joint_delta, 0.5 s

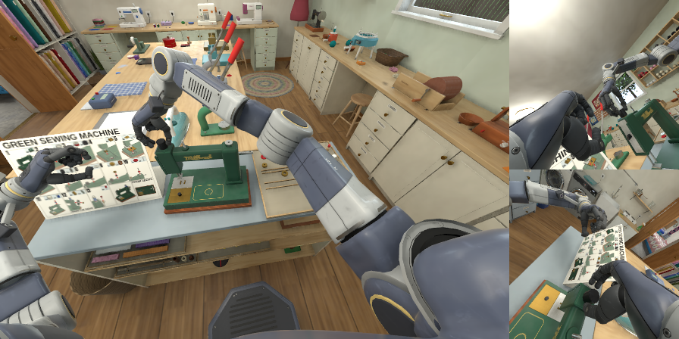R joints -19 93 -63 27 91 -76 -40, 568 198 273, 0 0 -100, 11 99 0, 35, tips 15 21 124, 24 71 125, 6 72 125, -10 40 66, -22 39 59. L joints 63 48 -30 59 126 -93 -76, 515 364 273, 46 -79 -41, -23 34 -91, 12, tips 17 -28 106, 17 -66 108, 6 -43 74, -10 -40 66, -21 -39 59. Torso joints 647. Base. Head -11 50. Camera 110 -13 624, 63 -13 -77, -20 -98 0

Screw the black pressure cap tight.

R500500499500499501502486t500505500i500493500m500491500r500500500l501499500 L500500500499500500500500t500500500i500500500m500499499r500500500l500500499 B500500500
